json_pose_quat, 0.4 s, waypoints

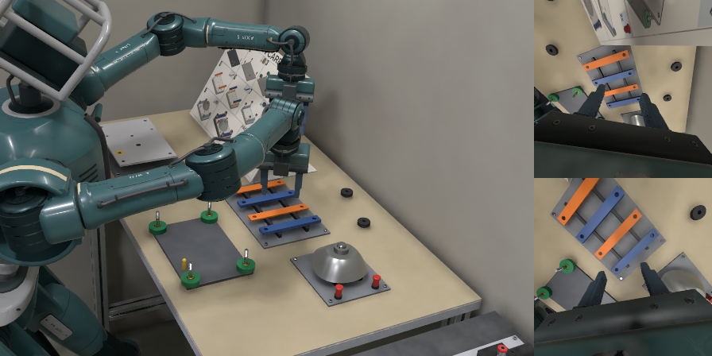R 524 113 121, 5 18 -98, 98 -22 1, 60. L 558 294 181, -4 -18 -98, 98 -22 0, 60. Base. Camera 261 -1325 1002, 14 85 -50, 99 -12 6
{"right": {"position": [0.524, 0.113, 0.121], "rotation": [0.055, -0.777, -0.623, -0.078], "gripper": 0.060}, "left": {"position": [0.558, 0.294, 0.181], "rotation": [0.059, 0.776, 0.624, -0.073], "gripper": 0.060}, "base": [0.000, 0.000, 0.000]}

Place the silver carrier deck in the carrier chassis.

{"right": {"position": [0.524, 0.114, 0.121], "rotation": [0.054, -0.777, -0.622, -0.078]}, "left": {"position": [0.558, 0.295, 0.181], "rotation": [0.060, 0.776, 0.623, -0.073]}, "base": [-0.059, 0.020, 0.230]}
